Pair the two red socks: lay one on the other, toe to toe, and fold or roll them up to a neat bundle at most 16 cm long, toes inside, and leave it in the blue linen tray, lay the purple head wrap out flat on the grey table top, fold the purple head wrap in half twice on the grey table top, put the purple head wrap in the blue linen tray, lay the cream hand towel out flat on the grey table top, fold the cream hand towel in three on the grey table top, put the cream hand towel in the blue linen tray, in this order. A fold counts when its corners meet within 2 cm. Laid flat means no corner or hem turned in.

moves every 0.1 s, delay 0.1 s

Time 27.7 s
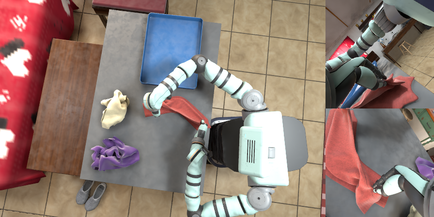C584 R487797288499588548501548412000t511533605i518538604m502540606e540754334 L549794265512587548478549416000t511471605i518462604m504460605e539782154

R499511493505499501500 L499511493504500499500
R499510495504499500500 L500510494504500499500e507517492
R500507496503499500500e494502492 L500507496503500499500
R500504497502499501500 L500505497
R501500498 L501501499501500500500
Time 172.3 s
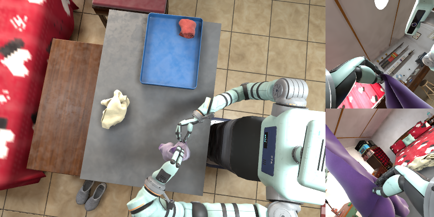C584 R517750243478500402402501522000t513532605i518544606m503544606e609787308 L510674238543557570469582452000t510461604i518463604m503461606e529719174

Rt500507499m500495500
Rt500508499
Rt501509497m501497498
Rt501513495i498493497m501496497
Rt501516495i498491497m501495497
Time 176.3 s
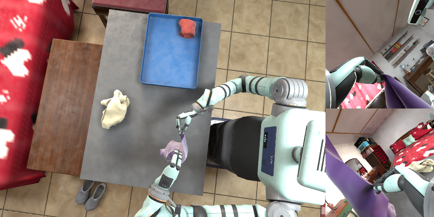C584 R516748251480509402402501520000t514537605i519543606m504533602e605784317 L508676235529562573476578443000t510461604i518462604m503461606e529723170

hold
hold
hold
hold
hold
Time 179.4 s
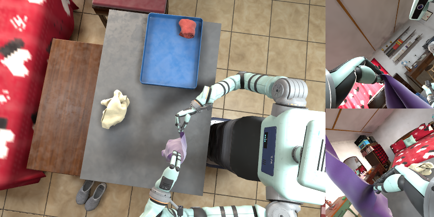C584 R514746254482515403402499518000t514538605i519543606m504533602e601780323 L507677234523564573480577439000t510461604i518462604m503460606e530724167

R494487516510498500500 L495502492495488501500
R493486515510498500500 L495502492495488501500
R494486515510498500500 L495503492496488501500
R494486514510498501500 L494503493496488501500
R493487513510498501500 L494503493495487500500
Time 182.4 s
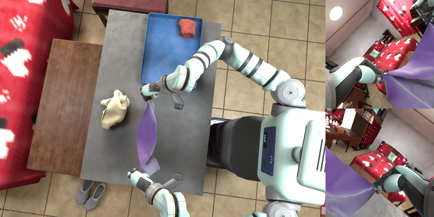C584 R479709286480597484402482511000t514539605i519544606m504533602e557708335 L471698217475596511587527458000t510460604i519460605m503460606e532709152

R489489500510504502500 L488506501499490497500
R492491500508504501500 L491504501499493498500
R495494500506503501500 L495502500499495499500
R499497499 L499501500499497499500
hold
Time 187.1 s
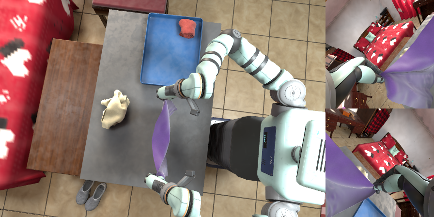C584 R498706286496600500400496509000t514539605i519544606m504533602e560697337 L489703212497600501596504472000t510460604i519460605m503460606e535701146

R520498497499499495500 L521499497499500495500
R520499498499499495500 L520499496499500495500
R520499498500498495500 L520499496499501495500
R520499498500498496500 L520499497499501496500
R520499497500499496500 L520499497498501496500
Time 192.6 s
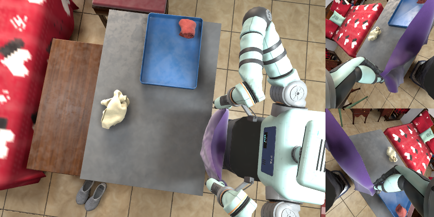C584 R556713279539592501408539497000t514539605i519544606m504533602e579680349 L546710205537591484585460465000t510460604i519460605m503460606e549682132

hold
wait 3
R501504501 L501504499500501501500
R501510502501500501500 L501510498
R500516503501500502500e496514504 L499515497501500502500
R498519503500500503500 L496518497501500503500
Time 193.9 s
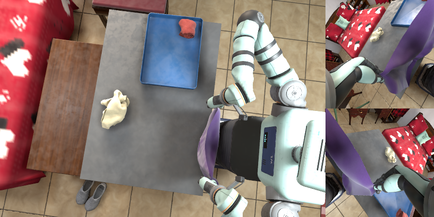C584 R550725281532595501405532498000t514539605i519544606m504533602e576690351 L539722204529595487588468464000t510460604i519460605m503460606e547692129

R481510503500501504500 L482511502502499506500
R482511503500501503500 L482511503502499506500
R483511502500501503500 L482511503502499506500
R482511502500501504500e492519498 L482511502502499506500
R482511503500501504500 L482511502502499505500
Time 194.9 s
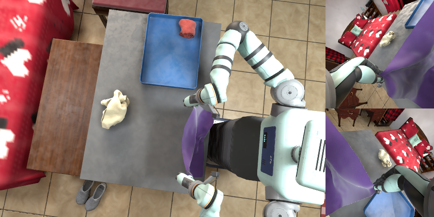C584 R527738284522598500402522501000t514539605i519544606m504533602e570706350 L517736207511599495593488466000t510460604i519460605m503460606e543712130

R482514502500501503500 L483513502502499505500
R482514502500501504500 L483513502501499506500
R484513502 L483513502501499506500
R484513502500501503500 L483513502502499505500
R484513502500501503500 L484514502502499505500
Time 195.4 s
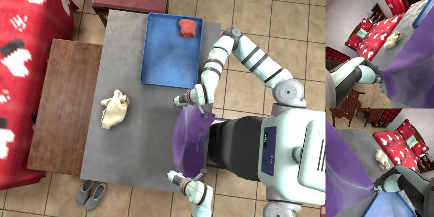C584 R517746286518598500402518503000t514539605i519544606m504533602e568715348 L506743208501600498594498467000t510460604i519460605m503460606e543723132

R484513502500501503500 L484514502502498506500e502524506
R485513502501501503500 L486513503502499505500
R491508502 L492507502501499503500
hold
L502499500500500501500
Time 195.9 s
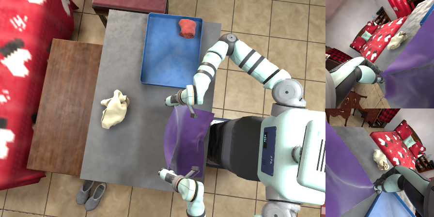C584 R508754287514599500401514504000t514539605i519544606m504533602e566722345 L498751209494600501595506469000t510460604i519460605m503460606e544733134

R502498500500500501500
hold
R500500500 L499499500
R494505500499500501500 L493505501501499502500
R487511501500501502500 L488512502501499504500
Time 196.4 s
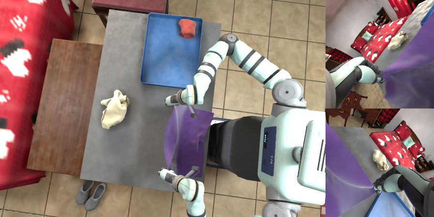C584 R508754287513599500401513504000t514539605i519544606m504533602e566723345 L498751209493600501595507469000t510460604i519460605m503460606e544733134

R484514503500501503500 L485514502501499505500
R484515502500501503500 L485514502502499505500
R485515502500501503500e497517491 L485515502502498505500
R485514502500501503500 L485515502502498506500
R485514502500501503500 L485514502502499506500
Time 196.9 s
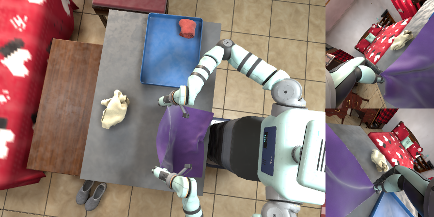C584 R499762288509600500401509506000t514539605i519544606m504533602e565730342 L489759211485599503595515472000t510460604i519460605m503460606e546741136

R485514503501501503500 L485515502501499505500
R485515503500502503500 L485515502501499505500
R485515503500502503500 L486515501502498506500
R485515502500502503500 L486515502502498506500
R485516501500502503500 L485515502501498505500
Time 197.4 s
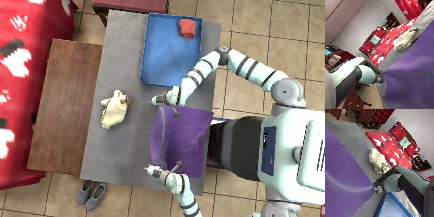C584 R489771289505600500400505508000t514539605i519544606m504533602e564736338 L480768212476597506593525475000t510460604i519460605m503460606e548748139

R485516501501502503500 L486516502501499505500
R485515502501502503500 L486516502501499506500
R485515503500502503500 L485515502502498506500
R486516502500502503500 L485515502502498505500
R486516502500501503500 L486516502501499505500
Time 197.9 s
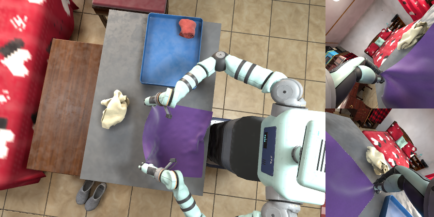C584 R480781290501600500401501512000t514539605i519544606m504533602e562741332 L471778213466594507591534478000t510460604i519460605m503460606e549753143

R486516502500501503500 L486516502501500505500
R485515502 L487516502501500505500
R485515502 L487516501501499505500
R486515501 L487517502502499505500
R487516501 L487516502502500505500
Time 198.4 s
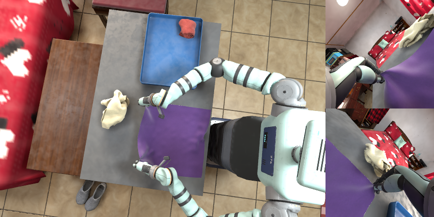C584 R471791292499600500401498514000t514539605i519544606m504533602e560744326 L462788214458591508588542480000t510460604i519460605m503460606e550758148

R487515502 L487515502501500505500
R488513502 L489513502501500504500
R492509501 L492510501501500503500
R496505501 L495506500
R499501500 L499501500500500502500
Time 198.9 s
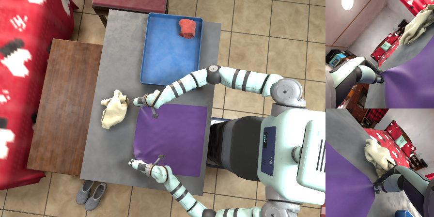C584 R464799292498600500401498514000t514539605i519544606m504533602e556745318 L455796215452587510585549480000t510460604i519460605m503460606e550761155

R500499500
R501498500 L501498500
hold
L501499500500499500500
R501499502500502500500 L501498499500497500500
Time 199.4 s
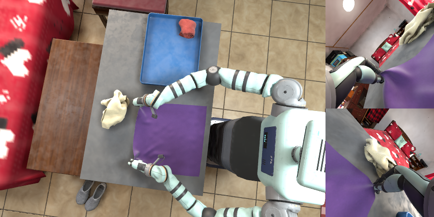C584 R463800293498600500401498514000t514539605i519544606m504533602e556745317 L454797215450586510584551480000t510460604i519460605m503460606e550761156

R501499504500503500500 L500498498501495500500
R501500505500505500500 L499499497501492500500e499502509
R501501506500506500500 L500500496500490500500
R501501506500506500500 L500500496500489500500
R501502506500507501500 L500501496500489499500
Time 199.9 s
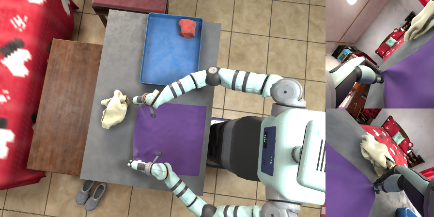C584 R463801295498600501402498522000t514539605i519544606m504533602e556745317 L454798213450586504586550492000t510460604i519460605m503460606e551763159

R502503506500508501500 L501502497500489499500
R502503505500507500500 L501503497500489499500
R502504505500506500500 L501504497500490499500
R502504505501506500500 L501504497500492499500
R502503503501505500500 L501503497499494499500
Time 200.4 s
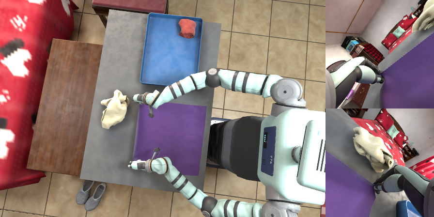C584 R463804298498600500406498534000t514539605i519544606m504533602e556746315 L454800211452588495587548510000t510460604i519460605m503460606e552766167

R501501502500503500500 L501502498500496499500
L501500498500498499500
hold
hold
R502498500 L501498500
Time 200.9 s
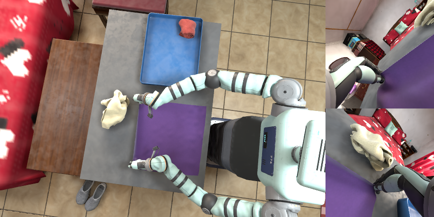C584 R463805299498600500407498538000t514539605i519544606m504532602e556746314 L454802211454588492587547514000t510460604i519460605m503460606e552767170

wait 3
Li496520489
Rt502521489i497483492m500501500 Lt505479490i497514493m501507495
Rt500502497i499497497m499514502 Lt504499498i499498499m500494499
Rt499487500i499511500m499525505 Lt503514500i500485501m500484499
Rt498482500i499514499m500521503 Lt503519500i500482501m500484499
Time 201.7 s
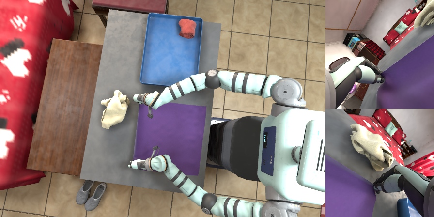C584 R463805298498600501407498538000t515539604i519545606m504535602e556746314 L454802211454588492587547514000t510460604i519460605m505458606e552767170

Rt498479500i498515499m500517502 Lt503523500i499481499m499487500
Rt499487500i499508499m500508499 Lt501513500i499490499m500494500
Rt500495500i500502500m500504500 Lt500505500i499497500
Rm500501500 Li500501501
Rt500501500
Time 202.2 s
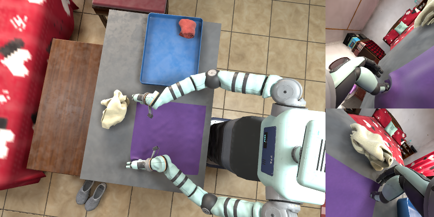C584 R463805299498600501407498538028t512519604i518560605m503559605e556746314 L454802211454588492587547514028t513481604i518440605m504442605e552767170

hold
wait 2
R500495501500500501500 L500494498500500499500
R499490503501500503500 L499489497501501498500
R499484503502500503500 L500483497501501496500
R500480503502501503500 L500478496501501493500
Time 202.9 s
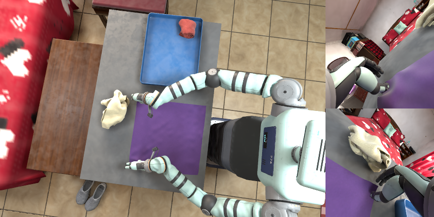C584 R462802299496600502407495537027t512520604i518559605m503559605e556746315 L453799210456590493589544513027t513481604i518441605m504442605e552766169

R502478504501501503500 L500476495501500492500
R505477503501502502500 L501476496501499491500
R508478503501503501500 L504477496502498490500
R511479502500504500500 L506479495502497489500
R512481501500505500500 L506482495501497490500
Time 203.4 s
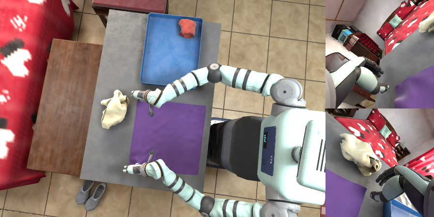C584 R464791301492600504409491541027t512520604i518559605m503559605e557744320 L454787207472596495595528516027t513481604i518441605m504442605e549763168

R512482500500504500500 L506484495501497491500e492491504
R511486501500503500500 L505488496501497492500
R508491500500503500500 L504492497501498495500
R504495500 L503496498
L501497499500500499500
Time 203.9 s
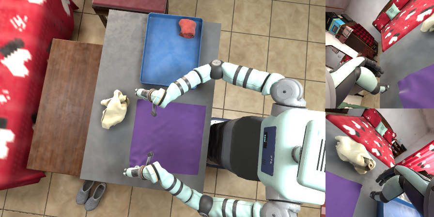C584 R469784302492600504412491547027t512520604i518559605m503559605e559745325 L457782206486599497597515521027t513481604i518441605m504442605e546760170

hold
hold
hold
R501504499e499510495 L501503499e502509509
R501513499500500499500e500529489 L501513499e506525520
R501520500e501544485 L501521500e507535525
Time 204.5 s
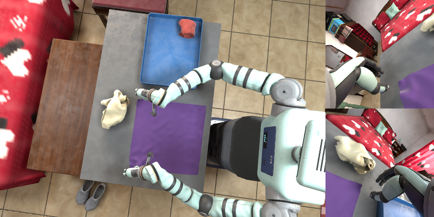C584 R469785302492600504412491547027t512520604i518559605m503559605e559746324 L457782205486599497597514521027t513481604i518441605m504442605e546761171

R500523500e502549483 L500523501500499500500e506536526
R500521500e501547481 L500520501e506534527
R502513500e500545479 L501513499e505531528
R502502499501500501500e500533476 Le505519527
R502497499e501515481 L502496500499500501500e504505519
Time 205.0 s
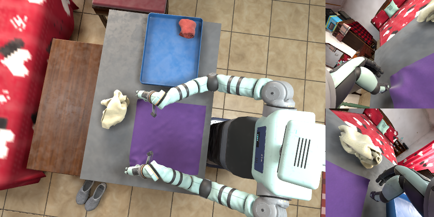C584 R469797302493600504412492547027t512520604i518559605m503559605e561772315 L456795206487599498597513521027t513481604i518441605m504442605e551781186

hold
hold
hold
hold
R497500499499502499500 L498501500500498498500
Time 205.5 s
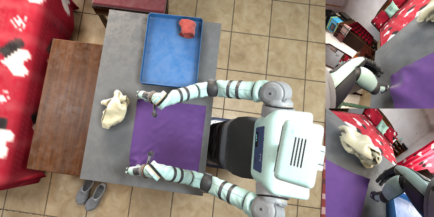C584 R469797302492600504412491547027t512520604i518559605m503559605e561776310 L457794206486599497597514521027t513481604i518441605m504442605e552782191

R494501499499503498500 L496502500501497497500e490491499
R491503498499504498500 L494504501501496495500e486488495
R489506497498505497500 L492506500501495494500e483485494
R490508498498504498500 L492508500502496494500e484486494
R492509499499503499500 L495510500502497495500e487488493
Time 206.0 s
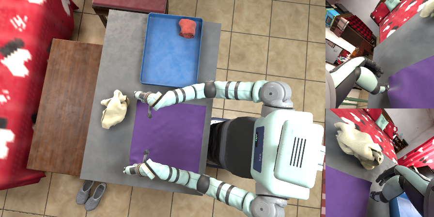C584 R465799301497600502415496553027t512520604i518559605m503559605e557772307 L454797206494600497596506527027t513481604i518441605m504442605e547778189

R496511499 L498511500501498497500
R500510499 L499511500e495495494
R502508499 L500508500
R501505499 L501504499
L501502500501500499500
